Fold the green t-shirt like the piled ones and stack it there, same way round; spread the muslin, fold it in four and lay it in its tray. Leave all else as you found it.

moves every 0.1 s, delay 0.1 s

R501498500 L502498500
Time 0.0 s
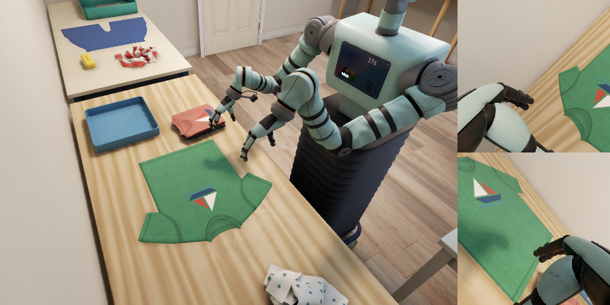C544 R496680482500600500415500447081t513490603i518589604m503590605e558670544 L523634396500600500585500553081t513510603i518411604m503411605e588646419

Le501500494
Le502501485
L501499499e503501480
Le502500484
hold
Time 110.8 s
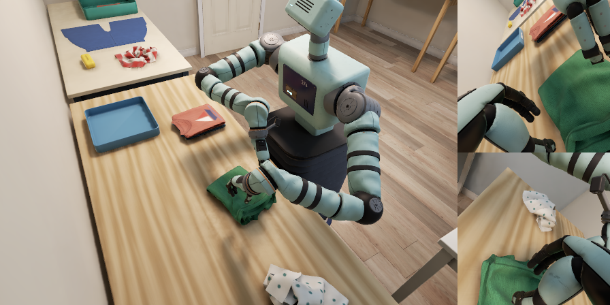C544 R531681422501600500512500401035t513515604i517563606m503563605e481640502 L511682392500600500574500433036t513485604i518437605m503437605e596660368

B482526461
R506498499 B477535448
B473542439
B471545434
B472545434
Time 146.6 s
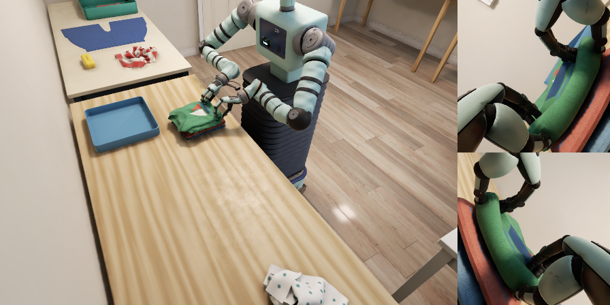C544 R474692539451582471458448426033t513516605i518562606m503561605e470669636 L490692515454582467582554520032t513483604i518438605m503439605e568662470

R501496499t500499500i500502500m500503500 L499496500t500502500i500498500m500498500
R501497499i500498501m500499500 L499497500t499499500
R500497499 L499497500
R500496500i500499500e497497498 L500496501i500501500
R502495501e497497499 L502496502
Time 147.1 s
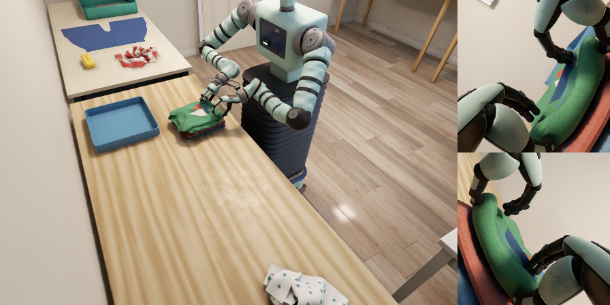C544 R474691539451582471458448425036t513515605i517563606m504563605e469668635 L489691515454582467582554520036t513485604i518436605m503436605e567661469

R503494502 L503494502
R504492503 L504491502
R505489503 L505489503
R506486503 L505487504
R506485503 L505484504
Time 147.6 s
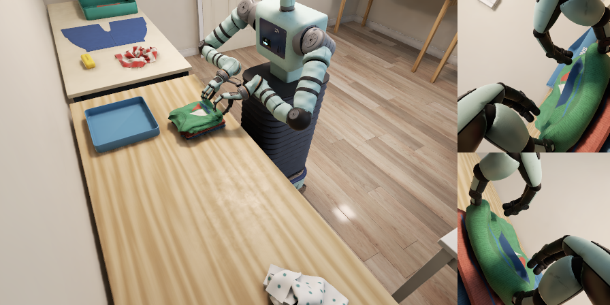C544 R476686540451582471458448426036t513515605i517563606m504563605e469669635 L491687516454582467582554520036t512485604i518436605m503437605e568662470

R506484503 L505483503e498499500
R505483503 L505483503e497499500
R504484502 L504484503e498500501
R503487502 L503488502e498500501
R502491501 L502491502
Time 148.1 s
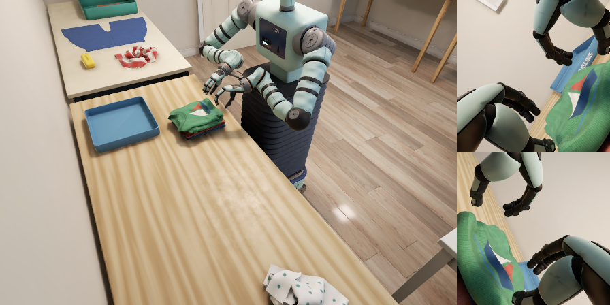C544 R478679541451582471458448425035t513515605i517563606m504563605e470669634 L493679517454582467582554520036t512485604i518436605m503437605e567662470

hold
R501498501
hold
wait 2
Lt513495501i501491500m500496501
Lt535477494i502471496m500483503
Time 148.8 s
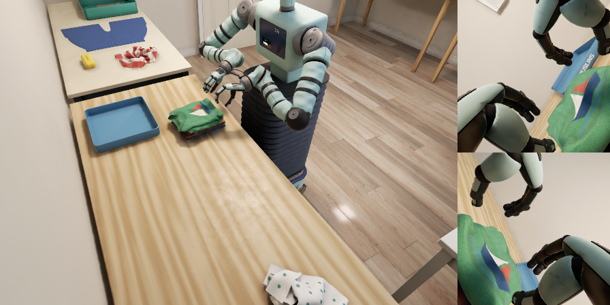C544 R478678541451582471458448426035t513515605i517563606m504563605e470670634 L493678517454582467582554520036t513485604i518436605m503436605e567663470

Lt544459481i503455486m500460498
R501498500 Lt531447467i503458480m500449487
Lt498445462i503472481m500459483
Lt488464473
Lt488483487i501494494m500491493
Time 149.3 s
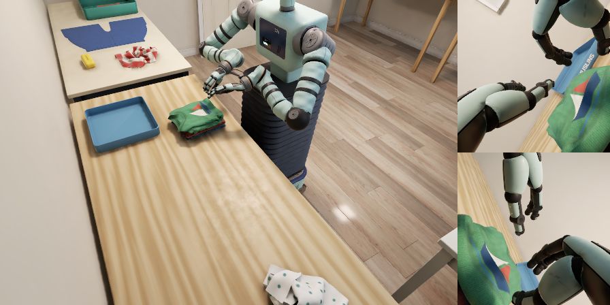C544 R478678541451582471458448426035t513515605i517563606m504563605e470670634 L493678517454582467582554520028t557422568i522384586m503381595e567663470

Lt494496498m500493493
Lt497499500
Rt513505500i501508500m500504501 Lt498499500i500499499
Rt535523494i502527496m500515502
Rt543541480i504545486m500543496
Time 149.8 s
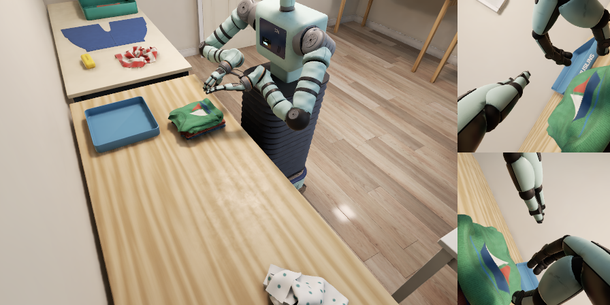C544 R478678541451582471458448426037t520518605i518568606m504566606e470670634 L493678517454582467582554520025t547413562i522380581m503372586e567663470

Rt530554467i504543480m500557483
Rt504552462i503530480m500542483
Rt488535475
Rt491516487i501507493m500508493
Rt494506496m500506494
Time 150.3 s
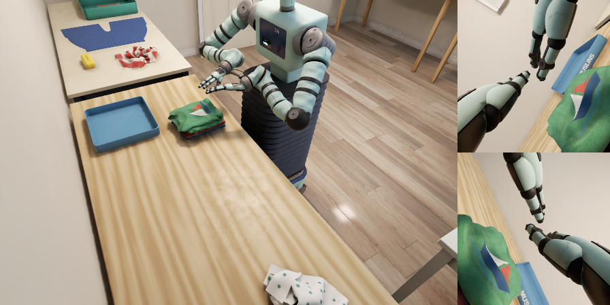C544 R478678541451582471458448426025t552583565i522619583m503623591e470670634 L493678517454582467582554520025t547413562i523379581m503372586e567663470

Rt496503499 L501499500
R499500500m500502497 L499500499
R496501499499501499500t497501501 L497501498501500500500
R493503497498502497500t499501500m500502497e496495501 L494504496503500500500
R490506496498502496500 L490508494504500500500
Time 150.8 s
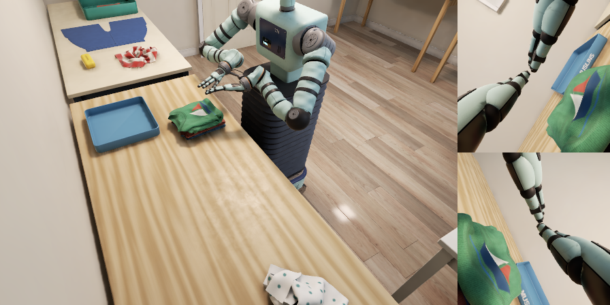C544 R477679541452582470456448426024t547587563i523621581m503627588e469669634 L492679517454583468582554521025t547413562i523379581m503372586e567661469

R487509495497503495500 L488511492505500500500
R486511494496503494500 L487513491506500500500
R487513495496503494500 L488514492506501500500
R489515496496504493500 L489515493506501499500e498491494
R491516497496504493500 L492515495506501499500e499493496
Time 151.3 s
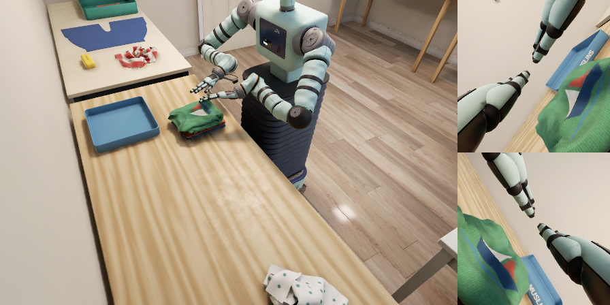C544 R470686537459586468447449432024t547587562i523621581m503626589e469668635 L485687512454586477582551526025t547413562i522379581m503372586e567657466

R493516498496503494500 L495516496506500500500e502498498
R497516499497502496500 L498517498504500500500e502501500
R499518500498502497500 L500518500502500500500e502504502
R500520500 L501518501
R501520501e502502500 L501519501
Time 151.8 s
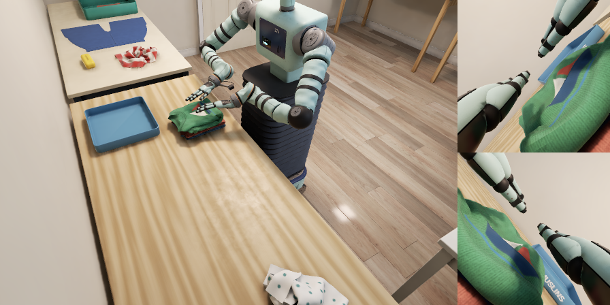C544 R467696536466587466439451438024t547587562i523621581m503626589e472670637 L483697511454587484582549529025t547413562i522379581m503372586e568658467

R501519501 L501517500
R500516500 L501514500
R501510500 L501509501
R502506501 L501505501
hold
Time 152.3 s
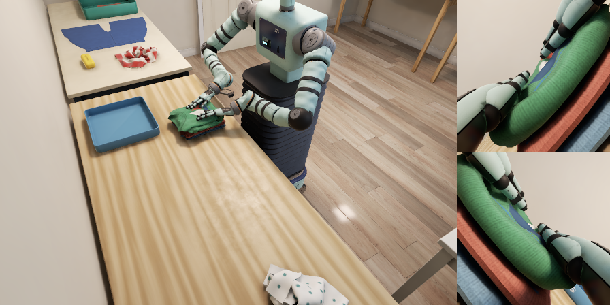C544 R467705536465587465439451438024t547587562i523621581m503626589e473672637 L483705511454587484582549529025t547413562i522379581m503372586e569661469

hold
hold
hold
R500500500 L501499500
R500501500 L501501500
R501501501 L500502500
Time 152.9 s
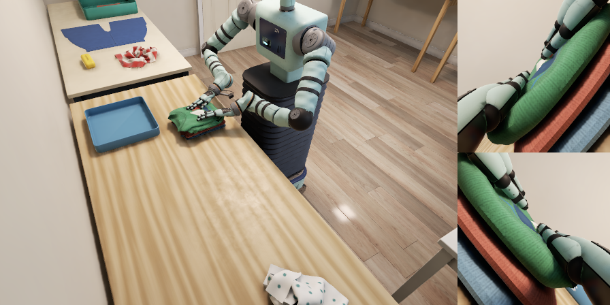C544 R467706536466587465439451438024t547587562i523621581m503626589e473672637 L483706511454587484582549529025t547413562i522379581m503372586e569662469

R501503501 L500503501
R500504500m500503496 L501503501500501500500
R500504500500500499500m500504495 L501503501
R501503501 L500504500
R501503501m500504495 L500504500e497499500
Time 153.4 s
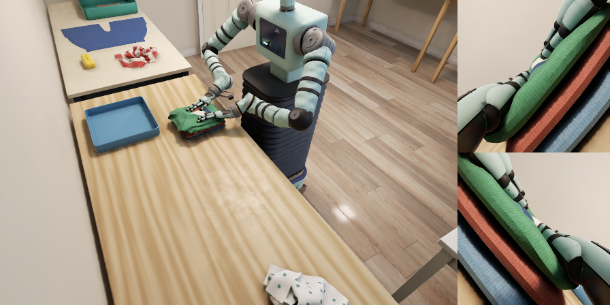C544 R467708536466588465438452438025t547587562i523621581m503628587e474672637 L483709511454587484583548529025t547413562i522379581m503372586e569662469

R500504500m500503495 L501503501
R500504500i500499501m500503494 L501503500
R500505501t500500501m500502495 L500504500
R500498500m500502495 L500497501
R500497500i499499501m500501495
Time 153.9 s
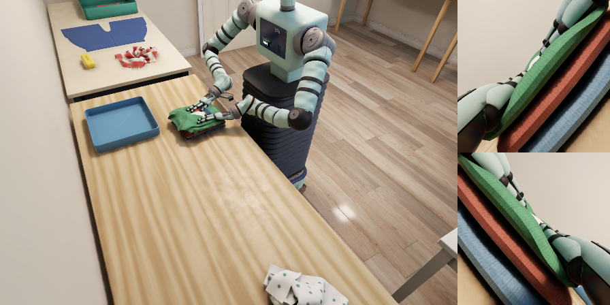C544 R467709536466588465438452438026t547588562i523621581m503631584e474673637 L483710511454588484583548529025t547412562i522379581m503371586e569662470

Rt501499501m500502494 L500499500t500500501
Rt500499501m500499500
Ri500499501
Rm500499503 Lt499500501
Rm500498504 Lt497499500
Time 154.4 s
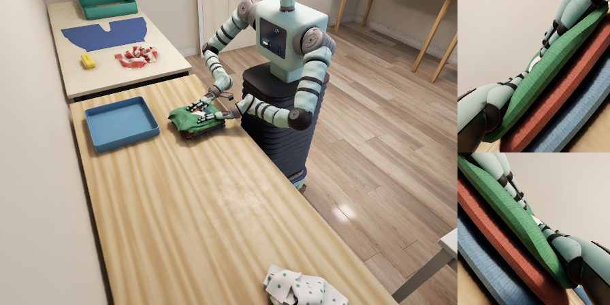C544 R467709536466588465438452438026t546587563i522620581m504631582e474673637 L483709511454587484583548529025t547413563i522379581m503371586e569662470

hold
Rm500498503 Lt499500500
Lt502501500
hold
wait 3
R501497501m500499501 L500496500t501500500
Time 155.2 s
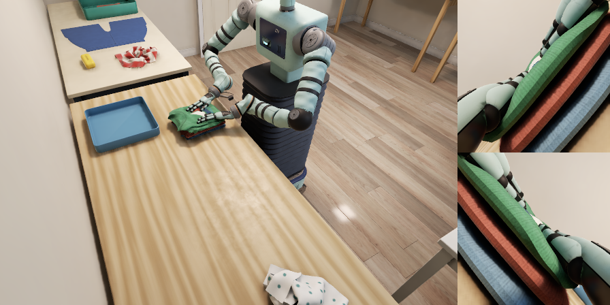C544 R467709536466588465438452438025t546587563i522620581m504629585e474673637 L483709511454588484583548529025t546413562i522379581m503371586e569662470

R501493500t501500500 L500492500
R501488500 L500487500
R501483500 L501482501
R501480500501500500500i500501500m500500499 L501480501t499500500e498492495
R500480501502500499500t499500500 L501480500501500499500e496491495
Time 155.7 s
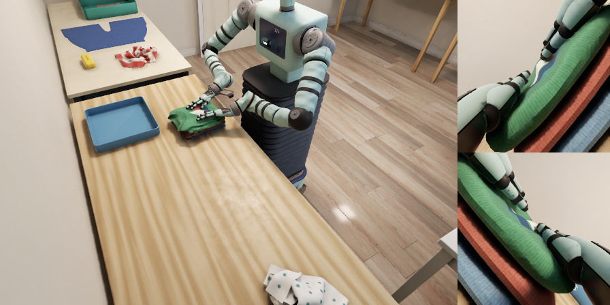C544 R467704536466588466438452438025t548587563i522620582m504628586e473672637 L483703511454588484583548529025t547413563i522379581m503371586e569660468

R500480501503500498500 L501480499501500496500e496490494
R500481502504500496500m500501500 L501481498502500494500e495488494
R498482503505500495500 L502482497502499493500e496486493
R498483504505500495500 L503483497502500493500
R498485505505500495500 L503485496502500493500
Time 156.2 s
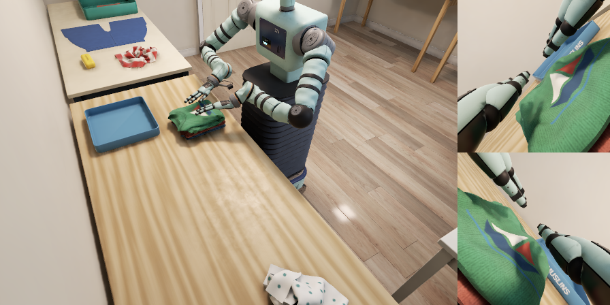C544 R466694537472592472435461434026t546587563i522621581m504629585e470668636 L484694510463592487587540530025t546413562i522379581m503371586e567653464

R497487505504500496500 L503487495502500494500
R498490503503500497500m500500499 L503490497502500496500
R499494502502500498500 L502493498501500498500
R500496502m500500499 L501497499500500499500
Re497497499
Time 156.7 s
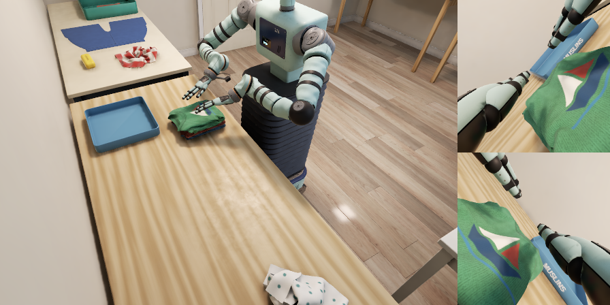C544 R465689539478595478433469432025t547587563i522621581m504629585e468666636 L485689508470595490590532531025t547413562i522379581m503371586e567649462

hold
R501499500m500500501 L501498501
hold
hold
hold
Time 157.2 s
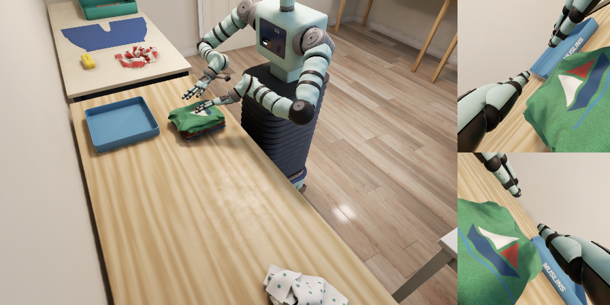C544 R465689539478595478433469432025t547587563i522621581m504629586e467666635 L485689508470595490590531531025t547413562i522379581m503371586e567649462

R501498500
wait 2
R498499498 L498499499
R495499496500501500500 L494499497
R490499492 L487499494500499499500
R485499488501500499500 L482499492
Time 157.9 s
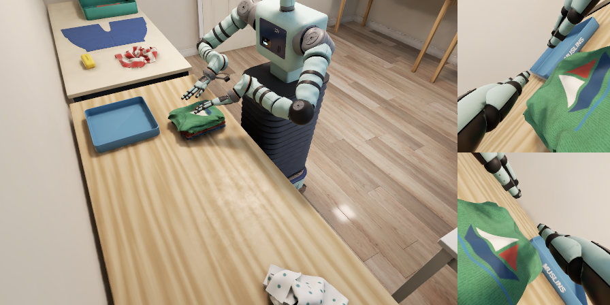C544 R464689537478595478433469433025t547587563i522621581m504629586e466665633 L483689507471595490590531532025t547413562i522379581m503371586e565649462

R482499487501500499500 L480499490500500499500e488491500
R481499486500501499500 L480499490e488491501
R484500487 L481499492500499499500e489494502
R488501490500501500500 L485500494e490496503
R491501493501501499500 L489502495501499499500
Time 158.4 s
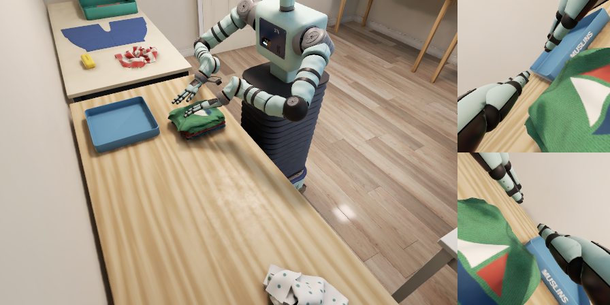C544 R454690530480596480432471433025t547587563i522621581m504629586e464662627 L472690501473596490590529533025t547413562i522379581m503371586e559645463

R494502496 L493503496
R497504498 L497505499
R499508499 L500508500
R501512500 L501512501
R501514501e501502500 L501514501
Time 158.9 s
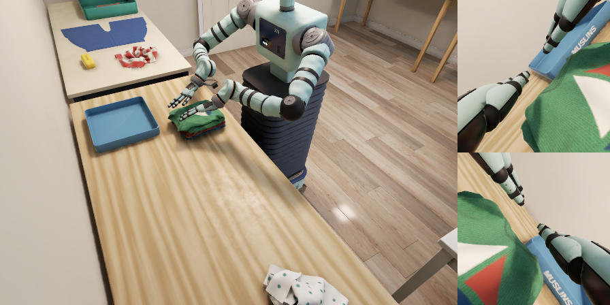C544 R451694528480596481431473433025t547587563i522621581m504629586e464663626 L469694500474596491590528534025t547413562i522379581m503371586e558647464

R501512501 L501511500
R501506501 L500506500
R501502501 L501502501
hold
hold
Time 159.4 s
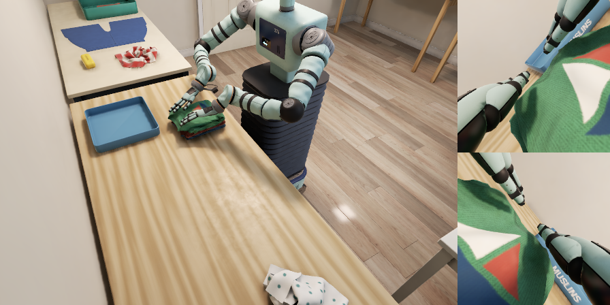C544 R451699528480596481431472433025t547587563i522621581m504629586e465664626 L469699500474596491590528534025t547413562i522379581m503371586e559649465

hold
hold
hold
L501499500
hold
L501498500
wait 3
R501500500 L501500501
R501501500 L501502501
R501503501 L500503500
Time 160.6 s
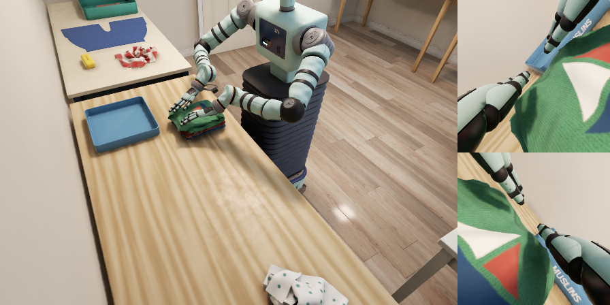C544 R451699528480596481431472433025t547587563i522621581m504629586e465664626 L469699500474596490590528534025t547413562i522379581m503371586e559650465

R501504501 L500503500
R501503501 L501503501
R501503500 L501504501
R500504500 L501504501
R500504501 L501503500
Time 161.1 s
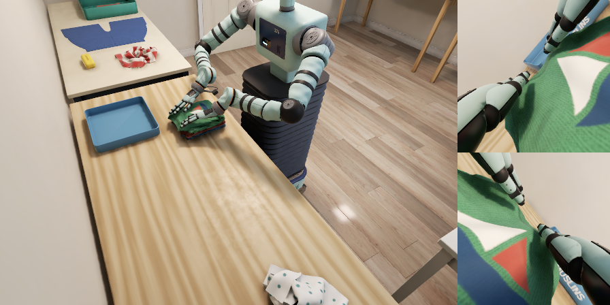C544 R452702528480596481431472433025t547587563i522621581m504629586e466665626 L469702500474596491590528534025t547413562i522379581m503371586e559651466

R501504501 L501503500
R501504501 L501504501
R501503501 L501504501
R501503500 L501504501
R501504500 L501504501e497499501
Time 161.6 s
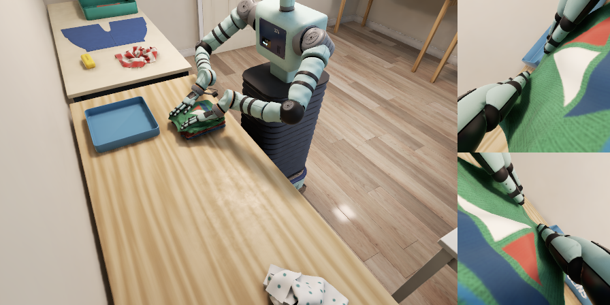C544 R451705528480596481431472433025t547587563i522621581m504629586e466666626 L469705500474596490590528534025t547413562i522379581m503371586e559653467

R501504501 L500504501
R501503501 L500502501
R501502500 L501502501
hold
L501499500
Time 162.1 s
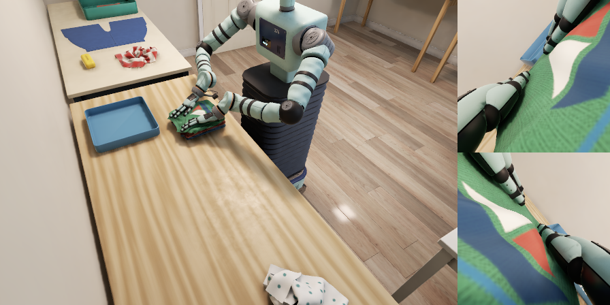C544 R451707528480596481431472433025t546587563i522621581m504629586e467666626 L469707500474596490590528534025t546413562i522379581m503371586e559653467

Rt500501500
Ri500500499
hold
Rt501500500
Rt501500500
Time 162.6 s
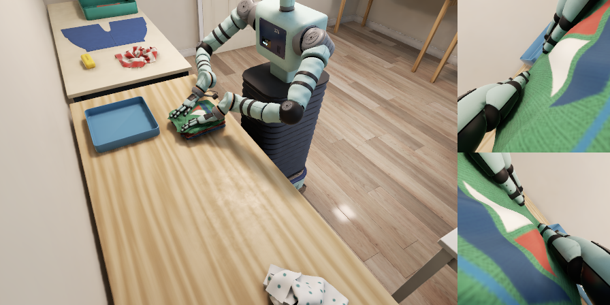C544 R451707528480596481431472433025t547587562i522621581m504629586e467666626 L469707500474596490590528534025t546413562i522379581m503371586e559653467

Ri500500501
R500496501i500500501 L501495501
R500492501t501499500 L501491501
R501486500t500500501i500500499 L500485500
R501480500e493491499 L500479500
R501474501 L501473501499501499500
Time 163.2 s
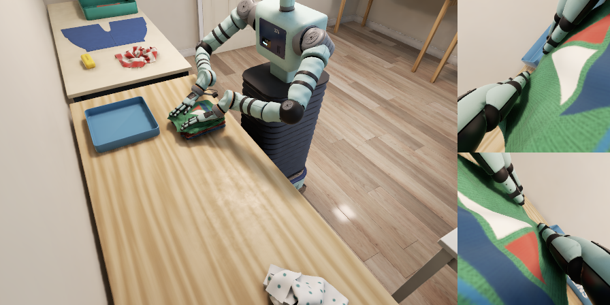C544 R451703528480596481431472433025t547587562i522620582m504629586e465664626 L469703500474596491590528534025t546413562i522379581m503371586e559650466

R501470501501499500500i500501499 L501469501
R501470502502500499500i500502498 L502468499501499498500e496482493
R501471504502502498500i500501498 L503468498502497497500e495479493
R501471508502503497500i500502498 L506468495502497496500
R501472512503503496500i500500499 L510469493501497496500
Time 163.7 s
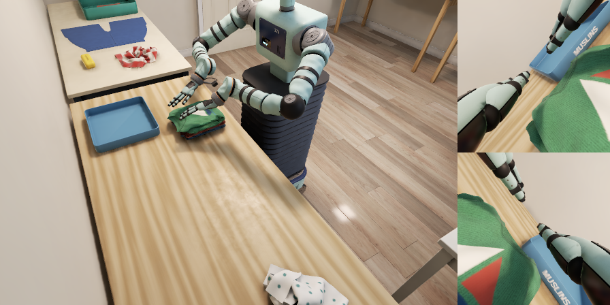C544 R451688529482597483430475433025t547587563i522620582m504629586e462659626 L470687499478597491590524536025t547413562i522379581m503371586e558640462

R502473516503503497500 L513470491501497496500
R502474520503503497500i500499501e492487508 L516470488502498496500
R503475524504503496500 L519471486502498495500
R504476527504503496500 L521472484501497495500
R503478530503503497500 L523474482501497496500
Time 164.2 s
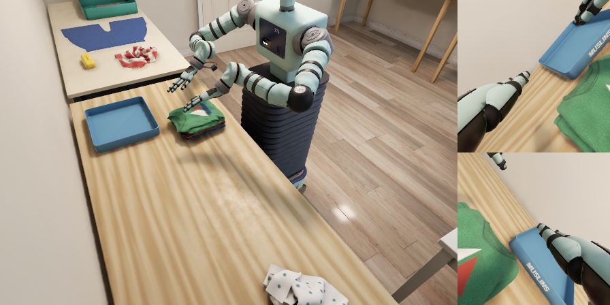C544 R452674540488599490425484436025t547587563i522620581m504629586e458653631 L478671493486599494590516540025t547413562i522379581m503371586e564628456

R503480532503503497500 L524476481502497496500
R504483529503502497500 L522481484502497496500
R503487524502502497500 L518485486501498497500
R502492517502502498500 L513489490500499498500
R501495510 L508493494
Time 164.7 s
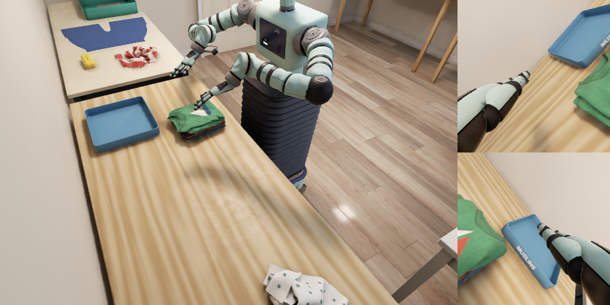C544 R454666555492600494421490439025t547587563i522620582m504629586e456646641 L490661484492600496589510545025t547413562i522379581m503371586e576619452

R501497505
L501498500500500499500
hold
hold
hold
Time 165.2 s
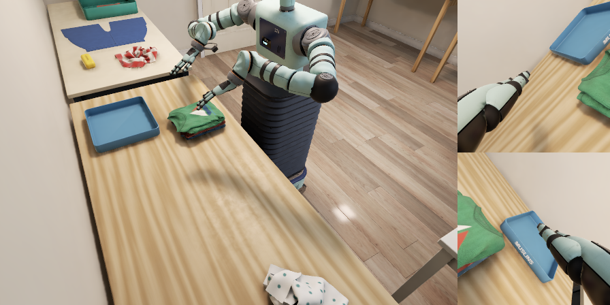C544 R454665557493600495421491439025t547587563i522620582m504629586e456646642 L491660483493600495589508545025t547413562i522379581m503371586e577618452

Lt509506504i499504505m500502502
L501499500t519527517i498514513m500511509
Lt512553532i496523519m500521515
Lt483572538i497522516m500531516
Lt451574525i497519511m500528510
Lt454550511
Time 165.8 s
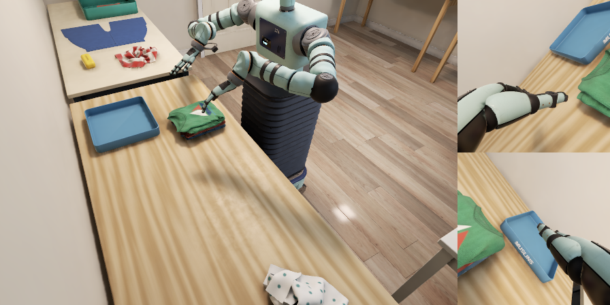C544 R454665556493600495421491439025t547587563i522620582m504629586e456646642 L491660483493600495589508545067t544484604i518405602m503403604e577618452

Lt471527499
Li500502501
Lt495504498
Rt509494503i499496504m500498501
Rt519473517i498487513m500490509 Lt498501500
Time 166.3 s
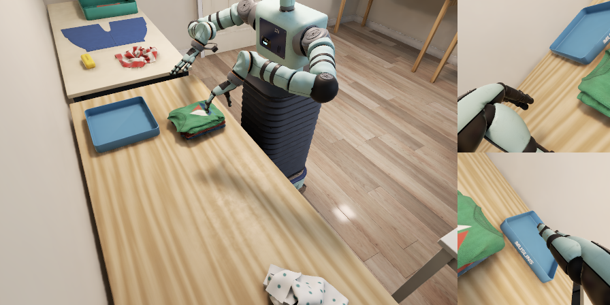C544 R454665556493600495421491439025t549586563i522619582m504628587e456646642 L491660483493600495589508545081t513510603i518411604m503410605e577618452

Rt512447532i497478518m500478515
Rt483428538i497478516m500468516
Rt451426526i497480511m500474511
Rt454451511m500483504
Rt471473499
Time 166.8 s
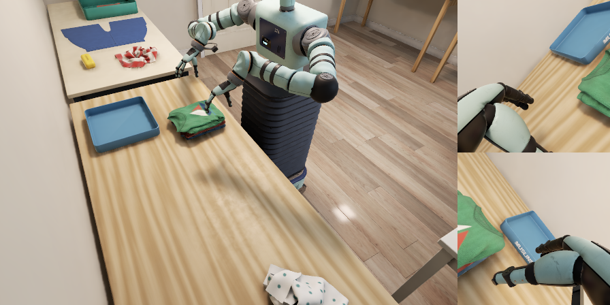C544 R454665556493600495421491439079t525500606i518591603m504593605e456646642 L491660483493600495589508545081t512511603i518411604m503410605e577618452

Rt489489497
Rt495495498
hold
hold
hold
B501504500
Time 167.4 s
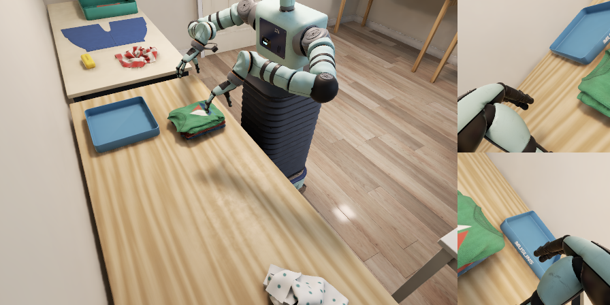C544 R454665556493600495421491439081t513489603i518589604m504590605e456646642 L491660483493600495589508545081t512511603i518411604m503410605e577618452

B502510500
B503517500
B505524500
B506531500
B507537500
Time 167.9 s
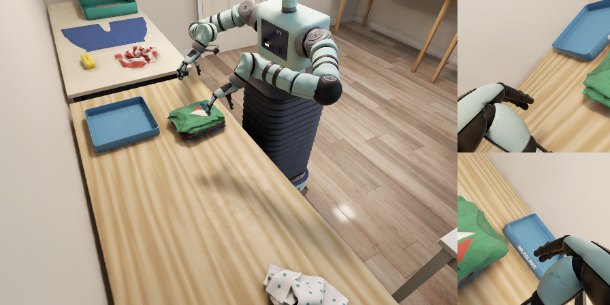C544 R457665549493600495421491439081t513489603i518589604m504590605e460646631 L494660475493600495589509545081t512511603i518411604m503410605e581618442

B509543500
B510549500
B511553500
B512557500
B512561500
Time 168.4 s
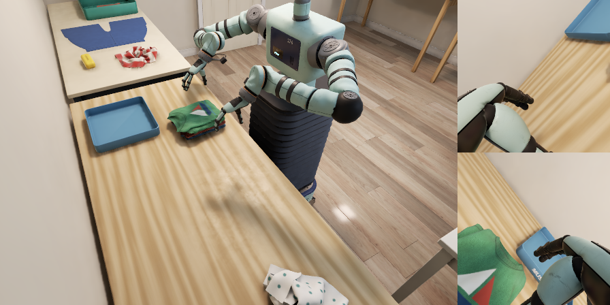C544 R466665523493600495421491439081t513489603i518589604m504590605e470646605 L504660450493600495589508545081t512511603i518411604m503410605e591618416

B512565499
B513567499
B514568500
B514569500
B514570500
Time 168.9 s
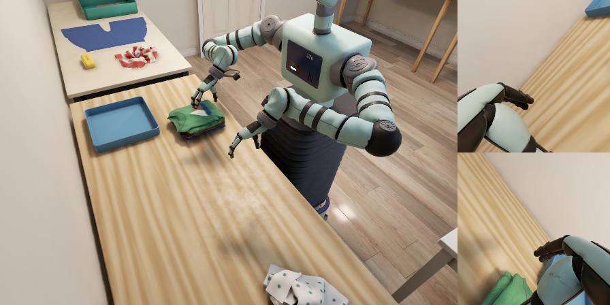C544 R480665489493600495421491439081t513489603i518589604m504590605e484646571 L518660415493600495589509545081t512511603i518411604m503410605e604618380

B514569500
B514567500
B513565500
B512562500
B512559500
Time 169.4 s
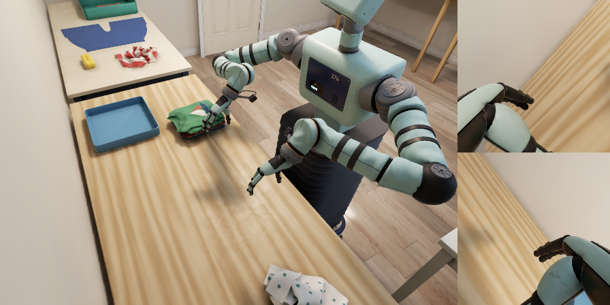C544 R494665453493600495421491439081t513489603i518589604m504590605e497646536 L531660379493600496589508545081t512511603i518411604m503410605e618618345

B511555500
B510549500
B509544500
B508539500
B506533500
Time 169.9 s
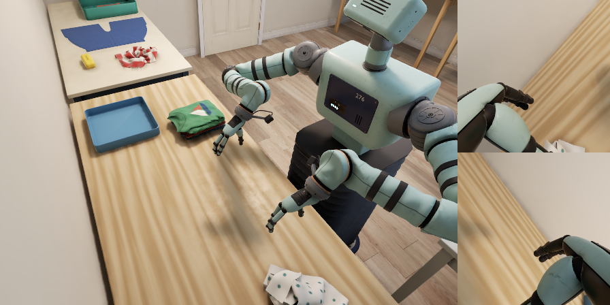C544 R504665426493600495421491439081t513489603i518589604m504590605e507646510 L542660352493600496589508545081t512511603i518411604m503410605e627618320

B505526500
B504519500
B502512500
R499499503
hold
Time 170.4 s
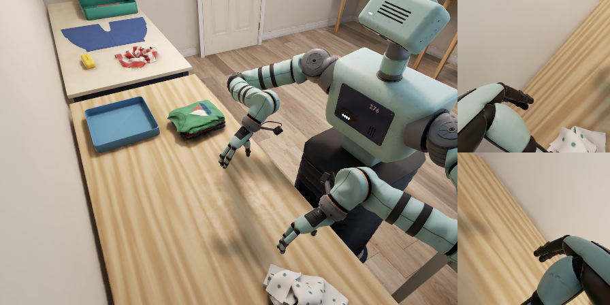C544 R509665416493600495421491439081t513489603i518589604m504590605e511646502 L546660342493600496589508545081t512511603i518411604m503410605e631618311

hold
hold
hold
hold
hold
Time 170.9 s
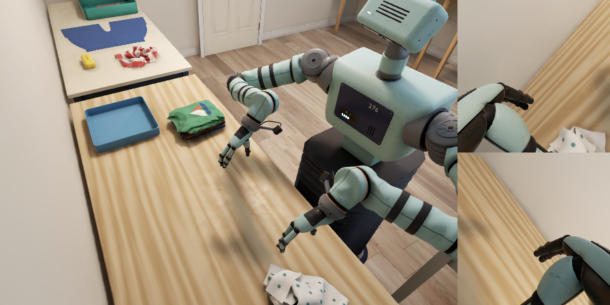C544 R508665416493600495421491439081t513489603i518589604m504590605e511646502 L546660342493600495589508545081t512511603i518411604m503410605e631618312

hold
hold
hold
hold
hold
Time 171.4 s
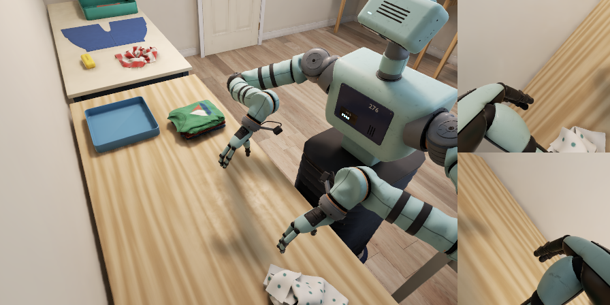C544 R508665416493600495421491439081t513489603i518589604m504590605e511646502 L546660342493600495589508545081t512511603i518411604m503410605e631618312

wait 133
Rt500502501i500498501m500499500 Lt500497501i500501500m500501500
R501499499500499500500t500512501i500490501m500493500 L501499500t500489501i500506501m500507500
R502500497500498500500t500517501i500485501m500488500 L500500499501499499500t500484501i500511501m500512500
R503502495500496500500i500488500m500488500 L499501498502498498500i500514500m500513500
R504504492500493500500t500511500i500490500m500488500 L498503496502497497500t500490500i500512500m500513500
